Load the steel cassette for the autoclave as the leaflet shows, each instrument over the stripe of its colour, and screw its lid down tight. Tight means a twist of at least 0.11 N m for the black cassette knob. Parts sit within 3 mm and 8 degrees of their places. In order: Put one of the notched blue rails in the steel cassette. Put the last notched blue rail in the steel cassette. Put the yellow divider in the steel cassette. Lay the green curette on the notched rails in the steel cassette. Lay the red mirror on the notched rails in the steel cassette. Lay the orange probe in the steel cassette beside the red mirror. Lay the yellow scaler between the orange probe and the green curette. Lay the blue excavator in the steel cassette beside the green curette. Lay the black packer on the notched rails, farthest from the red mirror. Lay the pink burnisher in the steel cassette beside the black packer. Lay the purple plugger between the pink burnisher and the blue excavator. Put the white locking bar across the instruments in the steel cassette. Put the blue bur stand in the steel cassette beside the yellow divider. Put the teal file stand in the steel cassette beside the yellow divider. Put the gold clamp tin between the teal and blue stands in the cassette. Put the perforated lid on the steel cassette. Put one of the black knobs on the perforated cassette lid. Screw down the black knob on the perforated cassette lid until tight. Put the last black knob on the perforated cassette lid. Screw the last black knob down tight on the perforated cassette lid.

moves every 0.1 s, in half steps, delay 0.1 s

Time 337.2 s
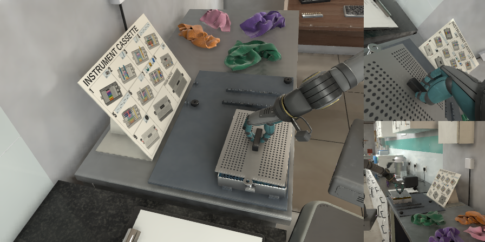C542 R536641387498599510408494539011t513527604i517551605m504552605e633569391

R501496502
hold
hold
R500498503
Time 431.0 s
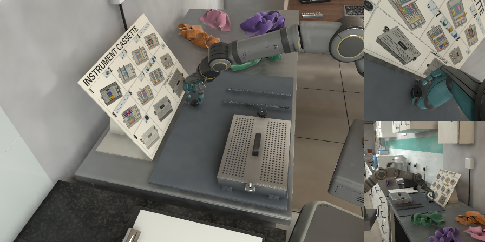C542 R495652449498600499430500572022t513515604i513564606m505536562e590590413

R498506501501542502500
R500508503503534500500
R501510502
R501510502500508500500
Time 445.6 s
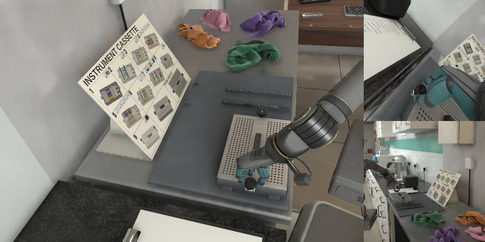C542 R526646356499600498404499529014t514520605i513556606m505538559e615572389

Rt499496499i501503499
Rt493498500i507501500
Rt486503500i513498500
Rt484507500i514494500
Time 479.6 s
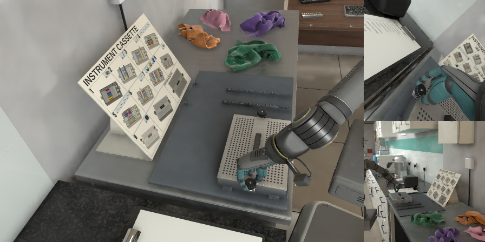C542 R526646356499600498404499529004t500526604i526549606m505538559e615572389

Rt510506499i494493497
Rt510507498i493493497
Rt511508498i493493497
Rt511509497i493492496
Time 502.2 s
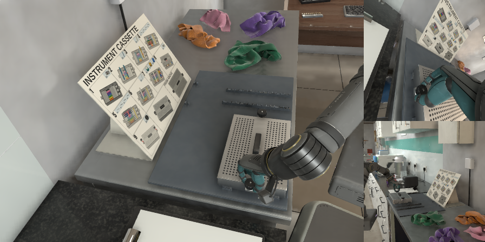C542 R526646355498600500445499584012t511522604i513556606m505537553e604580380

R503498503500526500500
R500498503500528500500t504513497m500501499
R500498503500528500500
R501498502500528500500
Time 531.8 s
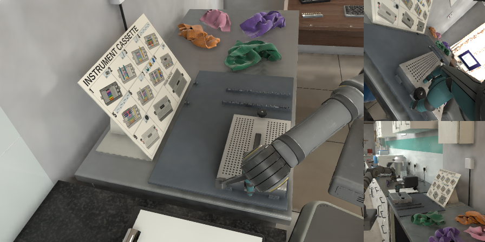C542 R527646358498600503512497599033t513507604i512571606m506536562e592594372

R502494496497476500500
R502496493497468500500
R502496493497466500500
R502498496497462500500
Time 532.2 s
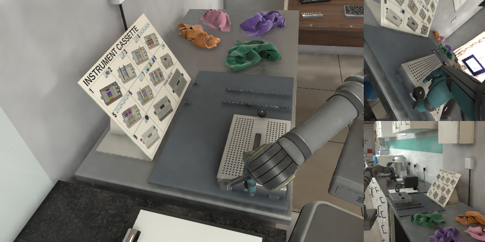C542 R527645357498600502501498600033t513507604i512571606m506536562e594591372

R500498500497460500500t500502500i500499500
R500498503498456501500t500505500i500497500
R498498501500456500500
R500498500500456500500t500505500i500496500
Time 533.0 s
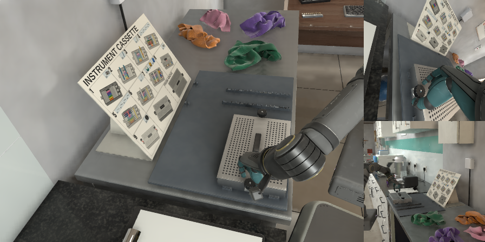C542 R526645356498600500454499589024t513514604i512565606m506536562e603581378

R501498502500458500500t500499500i500500499
R500498503500458500500t500499500
R500498503500458500500t500499500
R500498503498456501500
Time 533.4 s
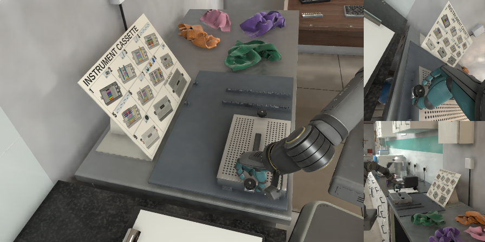C542 R526645356498600499433499574023t513515604i513563605m506536562e608577382

R500498503498456501500
R500500503500456500500
R500504500500458500500
R500506500500460500500
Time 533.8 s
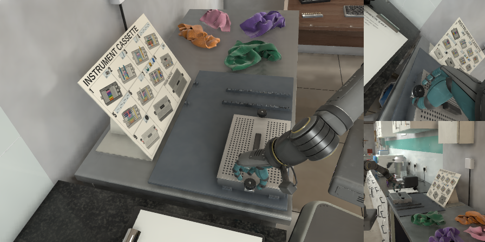C542 R526645356498600499416499554023t513514604i513564605m506536562e612574385

R501506502499462498500
R500504503499472498500
hold
hold
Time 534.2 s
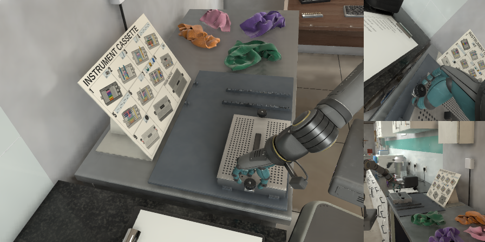C542 R526646356499600499406500534023t513514604i513564605m506536562e614573388

hold
hold
Rt500504500i500496501
R500500500t500505499i500497500
Rt500502500i500499500
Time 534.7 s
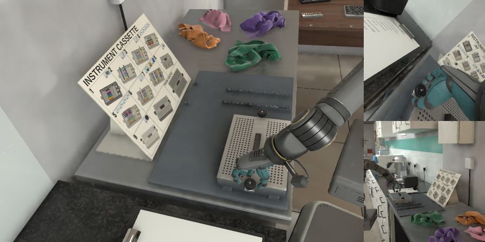C542 R526646356499600498405500532023t513515604i513564605m506536562e615573388

Rt500504500i500496500
hold
Rt500504500i500496500
Rt500499500i500495500
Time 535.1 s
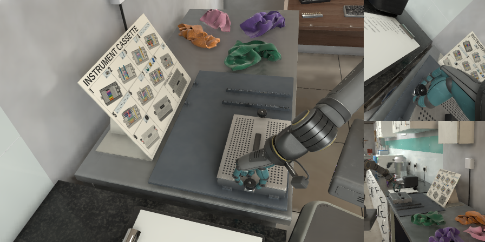C542 R526647356499600498405500532017t513519604i513559605m506536562e614573388

R500498503i500495500
Rt500501500i500499500
Rt501509498i501494498m500500499
Rt501512498i501490497m500500497
Rt501509498i501492498
Rt500509498i501492498m500500497
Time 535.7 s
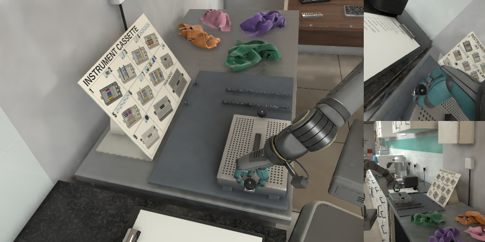C542 R526647356499600498405500532014t513520604i513556605m506536561e614573388

Rm500500497
hold
Rm500500497
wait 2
R500498503498504501500m500500498
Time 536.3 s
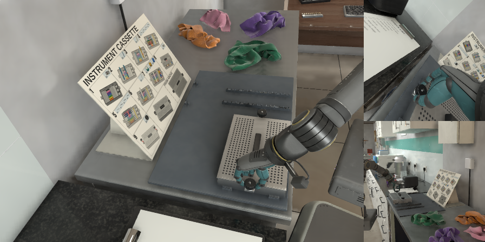C542 R526647356499600498405500532013t513520604i513556605m506537556e614573388

R500498503498510501500
R500498503500514500500
R500498503500514500500m500501499
R500498503500514500500
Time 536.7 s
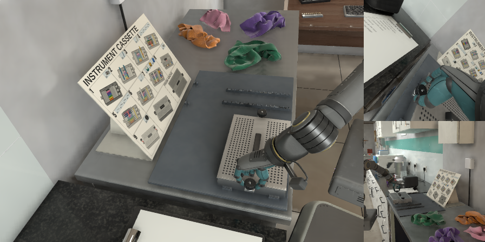C542 R526647356499600498407500537013t512520604i513556605m506537554e614573388

R501498504500514500500
R501498504500516500500
R500498503500516500500
R500498503500516500500
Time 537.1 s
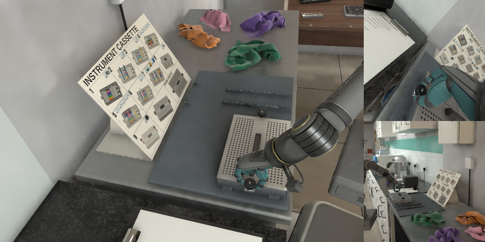C542 R526647356499600498411500545014t512520604i513556605m506537553e613574387

R500498503500514500500t503509499m500500499
R500500503500514500500
R500498503500514500500
R500498503500516500500
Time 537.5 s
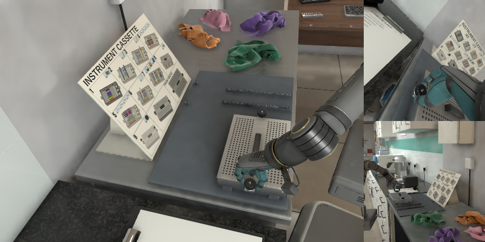C542 R526647356498600498415500553014t512520605i514555605m506537553e612574386

R500498503500516500500
R500500503500516500500
R500500503500514500500t504511498i501492498
R500500503500514500500t504513497i501490497
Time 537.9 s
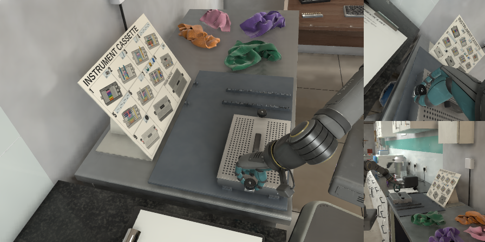C542 R526647356498600499420499560013t511520605i514555605m506537552e610575384

R500498503500514500500t504515496i501488496
R500498503500516500500t505516495i501487496
R500500503500514500500t505518494i501485495
R500498503500512500500t506519494i502484495
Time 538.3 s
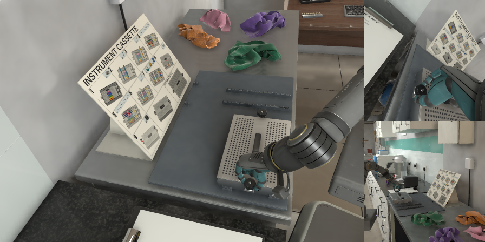C542 R526647356498600499425499567012t511521604i513554605m506537552e609576383

R500498503500508500500
R501498504500508500500
hold
R500498503500506500500
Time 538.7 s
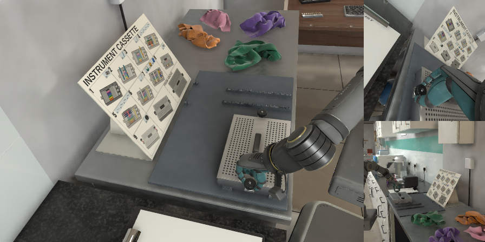C542 R526647356498600499429499570012t511521604i514554605m506537552e608577382

R500498503500506500500
R500498503500506500500
R500498503500506500500t508519494i501485495
R500498503500506500500
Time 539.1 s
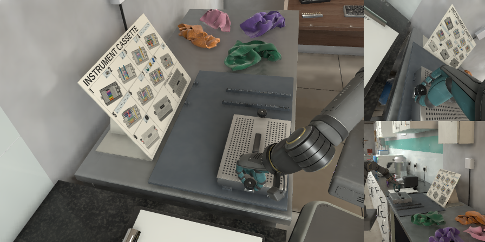C542 R526647356498600499431499572012t510521604i514554605m506537552e608577382

R500498503500506500500
R500498503500500500500
hold
hold
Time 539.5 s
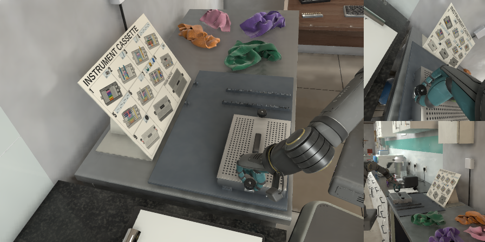C542 R526647356498600499432499573012t510521604i513554605m506537552e607577382

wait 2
Rt508516496i502489496
Rt503506499i501496499
Rt500499500i500501500
Rt500499500
Rt500499500i499502500
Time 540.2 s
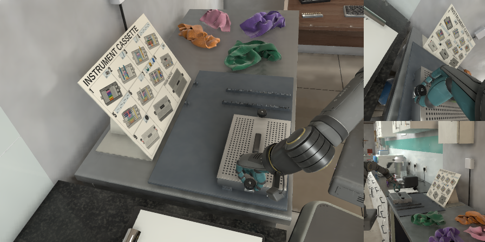C542 R526646356498600499431499573014t510519604i513555605m506537552e607577382

Rt501498500i500502500
R501500502t501496500i500505500m500500501
Rt502497500i500505500m500499505
Rm500498506
Rt502500500i500502500m500499506
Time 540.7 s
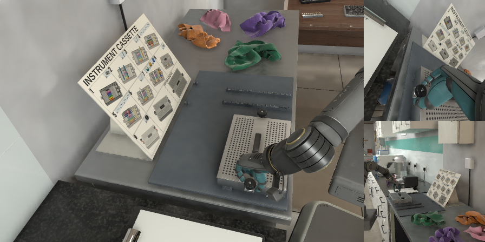C542 R526647356498600499432499573020t511516604i513560605m506537555e607577382

R500498503m499500505
R500492503
R501482502m500501503
R501464502
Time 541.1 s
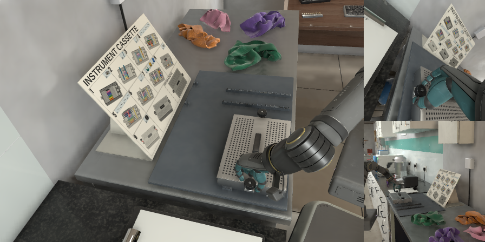C542 R526646356498600499432499573020t512516604i513562605m505536561e607577382

R503448503t500498500i500503500
R508442506500494500500t500492500i500509500
R518446511500486500500t500487500i500514500
R528444518500476500500t500483500i500517500
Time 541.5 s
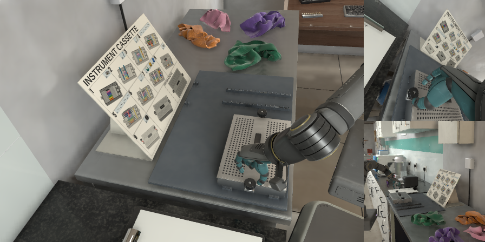C542 R527638356498600499430499572027t512512604i513567605m506537562e609576383

R539438524497470500500t500482500i500516500
R554442533497468500500t500485499i500514499
R566452541499470498500
R574462544500472500500
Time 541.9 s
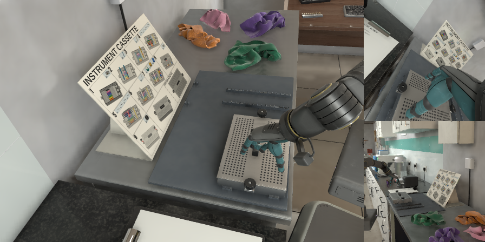C542 R534628360498600498419500559058t512492604i513587604m506537562e620571389

R579466546502474499500
R580466545500474500500
R579466546502474499500
R579466543502474499500
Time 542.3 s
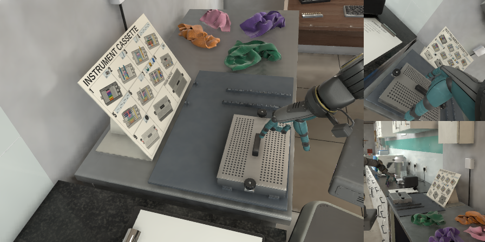C542 R547623367498600498411499545061t512490603i513589604m506537562e638568396

R579468540500474497500
R567472535499478498500
R552478530499484498500
R530486519
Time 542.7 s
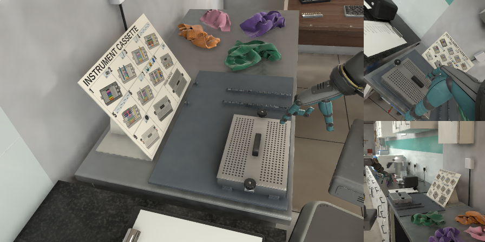C542 R560617374498600498405499532061t512490603i513589604m506537562e654571403

R513494510502496499500
hold
hold
hold
hold
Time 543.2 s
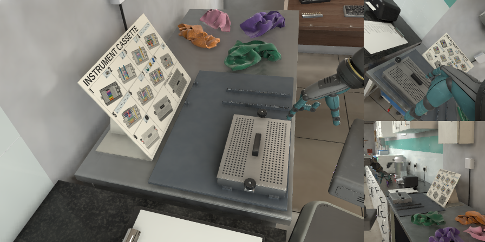C542 R562616375499600498404499529061t512490603i513589604m506537562e659572406

hold
R497500503
hold
hold
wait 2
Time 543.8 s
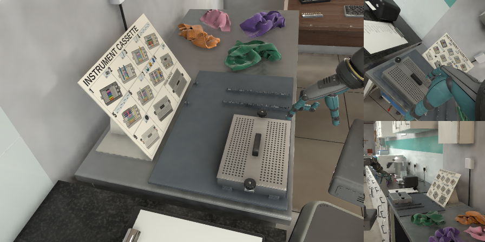C542 R562616375499600498404499529061t512490603i513589604m506537562e658572405

hold
hold
hold
hold
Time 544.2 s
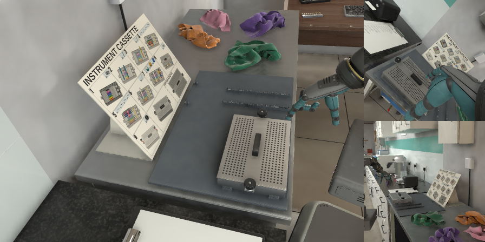C542 R562616375499600498404499529061t512490603i513589604m506537562e658572405

hold
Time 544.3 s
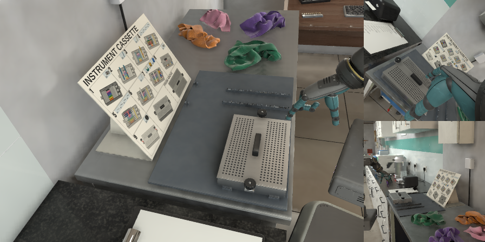C542 R562616375499600498404499529061t512490603i513589604m506537562e658572405

hold
hold
hold
hold
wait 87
done
